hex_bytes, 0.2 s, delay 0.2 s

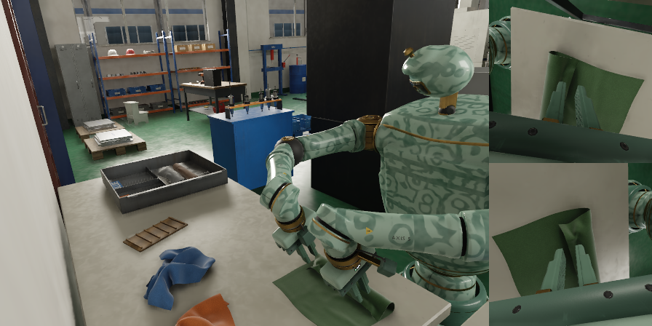R 133 497 701, 36 91 22, 77 -42 48, 16. L 216 499 562, 36 91 22, -77 42 -48, 15. Base. Camera 570, -2 32 95, 100 7 0

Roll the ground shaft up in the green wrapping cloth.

80A8067F480F7FF7FFD9E8087FF7F27F38037FEDBE800800800
